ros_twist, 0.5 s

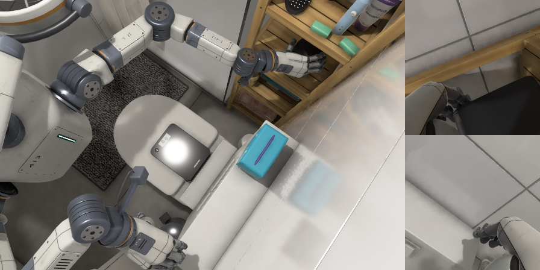R 442 22 1127, 0 0 -100, 100 0 0, 96, tips 15 -12 123, 21 106 124, 4 106 125, -13 107 122, -28 104 102. L 474 665 950, 9 94 -34, -100 9 -3, 83, tips 16 4 125, 21 -93 126, 5 -95 125, -12 -88 122, -27 -90 109. Camera 456 157 1840, -10 13 -99, 81 59 0

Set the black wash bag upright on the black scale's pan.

right_twist: {linear: {x: 0.000, y: 0.000, z: 0.000}, angular: {x: 0.00, y: 0.00, z: 0.00}}
right_gripper: {position: 0.096}
right_thumb: {thumb_x: 0.000, thumb_y: 0.000, thumb_z: 0.000}
right_index: {index_x: 0.000, index_y: 0.000, index_z: 0.000}
right_middle: {middle_x: 0.000, middle_y: 0.000, middle_z: 0.000}
right_ring: {ring_x: 0.000, ring_y: 0.000, ring_z: 0.000}
right_little: {little_x: 0.000, little_y: 0.000, little_z: 0.000}
left_twist: {linear: {x: -0.006, y: -0.017, z: 0.000}, angular: {x: 0.00, y: 0.00, z: 0.00}}
left_gripper: {position: 0.068}
left_thumb: {thumb_x: 0.002, thumb_y: 0.000, thumb_z: 0.000}
left_index: {index_x: 0.000, index_y: 0.000, index_z: 0.000}
left_middle: {middle_x: 0.000, middle_y: 0.000, middle_z: 0.000}
left_ring: {ring_x: 0.000, ring_y: 0.000, ring_z: 0.000}
left_little: {little_x: 0.000, little_y: 0.000, little_z: 0.000}
